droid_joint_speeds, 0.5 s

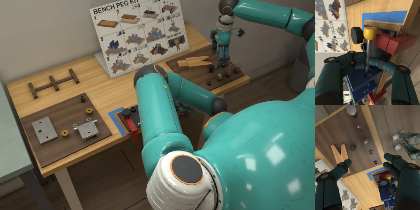R joints 77 68 -56 92 87 -92 -118, 515 -308 142, 0 0 -100, -93 38 0, 76, tips 0 -47 146, 12 46 147, -12 46 147. L joints 105 3 -112 90 -141 89 -48, 484 -84 43, 82 13 -56, -56 0 -83, 2, tips 0 11 129, 12 -9 130, -12 -8 130. Torso joints 461. Base. Camera -147 424 934, 54 -37 -75, -53 -85 3

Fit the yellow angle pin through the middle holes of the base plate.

[0.00, 0.00, 0.00, 0.00, 0.00, 0.00, 0.00, 0.39, 0.000, 0.000, 0.000, 0.000, 0.000, 0.000, 0.000, 0.000, 0.000, 0.00, 0.06, -0.02, 0.08, -0.02, 0.00, 0.03, 1.00, 0.000, 0.000, 0.000, 0.000, 0.000, 0.000, 0.000, 0.000, 0.000, 0.000, 0.000, 0.000, 0.000]
